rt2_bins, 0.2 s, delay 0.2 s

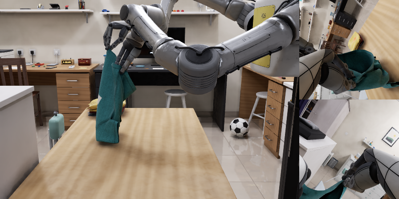R 720 -78 1147, 47 4 -88, 88 6 48, 0, tips 17 44 135, 26 54 136, 6 52 136, -11 51 132. L 654 37 1068, 49 12 -86, -18 98 3, 0, tips 17 -42 135, 25 -55 136, 6 -52 136, -11 -51 131. Base. Camera 528 1154 1222, 2 -97 -24, -100 -2 0

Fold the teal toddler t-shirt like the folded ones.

0 127 131 125 128 124 139 255 128 128 128 128 128 128 128 128 128 128 128 128 129 136 136 129 133 128 255 128 128 128 128 128 128 128 128 128 128 128 128 128 128 128
